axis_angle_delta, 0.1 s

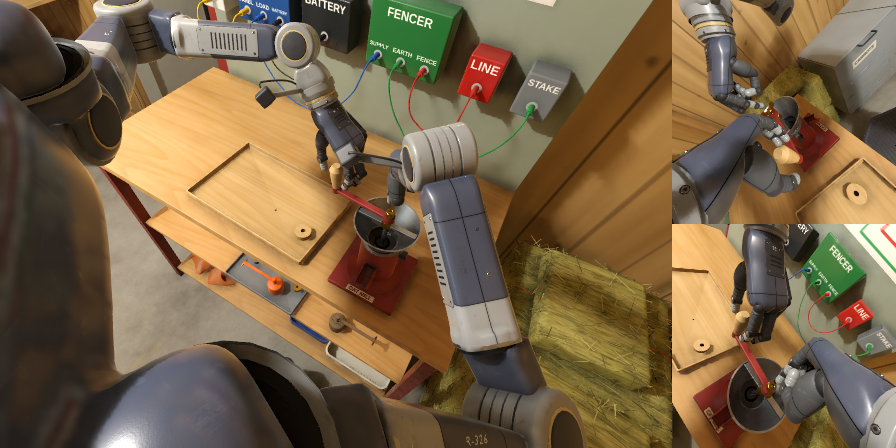R 469 -3 275, 0 0 -100, 71 70 0, 0, tips 21 44 80, 17 48 124, 6 44 75, -10 40 66, -22 39 60. L 439 124 253, 0 0 -100, -15 99 0, 50, tips 15 -14 124, 24 -79 125, 7 -80 125, -10 -40 66, -21 -39 60. Base. Camera 128 -234 732, 39 44 -81, 79 -62 5

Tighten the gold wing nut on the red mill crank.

right position: 0.0 0.0 0.0; thumb: 0.0 -0.1 0.0; index: 0.0 0.0 0.0; middle: 0.0 0.0 0.0; ring: 0.0 0.0 0.0; little: 0.0 0.0 0.0
left position: -0.1 -0.1 0.1; gripper: 4.0; thumb: 0.0 -0.4 0.0; index: 0.0 0.4 0.0; middle: 0.0 0.4 0.0; ring: 0.0 0.0 0.0; little: 0.0 0.0 0.0
base: 0.0 0.0 0.0
